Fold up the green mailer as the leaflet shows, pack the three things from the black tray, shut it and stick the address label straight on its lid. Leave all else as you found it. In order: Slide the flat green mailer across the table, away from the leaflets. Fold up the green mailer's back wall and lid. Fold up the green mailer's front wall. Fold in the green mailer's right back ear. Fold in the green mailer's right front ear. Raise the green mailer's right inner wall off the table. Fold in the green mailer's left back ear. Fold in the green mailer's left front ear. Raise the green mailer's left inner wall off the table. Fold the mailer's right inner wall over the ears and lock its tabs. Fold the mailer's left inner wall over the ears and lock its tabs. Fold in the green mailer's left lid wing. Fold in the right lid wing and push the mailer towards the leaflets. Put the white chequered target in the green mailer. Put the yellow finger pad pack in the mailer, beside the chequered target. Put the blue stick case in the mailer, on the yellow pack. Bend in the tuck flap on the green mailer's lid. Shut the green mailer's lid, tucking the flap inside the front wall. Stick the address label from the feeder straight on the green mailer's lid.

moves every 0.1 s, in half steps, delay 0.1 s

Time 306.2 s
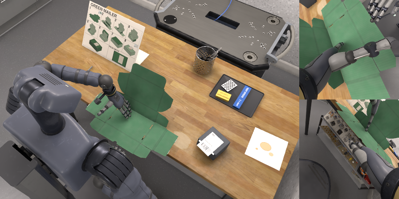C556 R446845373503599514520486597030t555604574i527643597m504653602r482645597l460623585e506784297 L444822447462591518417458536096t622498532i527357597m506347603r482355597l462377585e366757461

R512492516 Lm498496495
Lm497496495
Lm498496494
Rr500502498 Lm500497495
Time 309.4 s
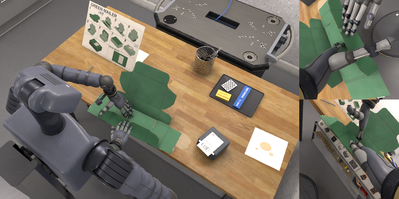C556 R456829400503599516516484597030t555604574i527643597m505654602r483646597l460623585e513785315 L445823447462591518416458534096t622498532i531358598m505340592r481354595l462377585e366758461

Rm499499499 Li497496495m509510512r501501502
R506516508m499502496 Li491496495
Rm498498499 Li493496494
Rm498501495 Li498498496m508510512
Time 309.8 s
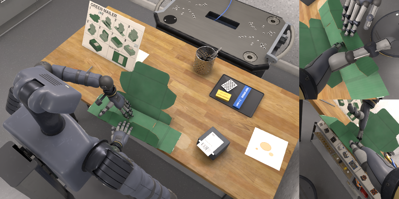C556 R456830400503598518516482597030t555604574i527643597m505655600r483646597l460623585e513785315 L444823447462591518416458534096t622498532i526355595m505340592r482355597l462377585e366758461

Rm498501495 Li502498498
Rm498502496r499501499
R498500494m498500499r499501499 Li501500499
R486482473m498500501 Li500502503
